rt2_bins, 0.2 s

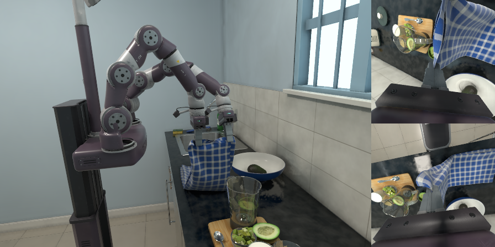R 380 -108 1196, 0 0 -100, 0 100 0, 4. L 521 -103 1194, 0 -44 -90, 0 90 -44, 4. Camera 213 -1038 1513, 12 96 -24, 99 -14 -6

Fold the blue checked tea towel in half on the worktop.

0 128 143 121 128 128 128 255 127 142 122 128 128 128 255
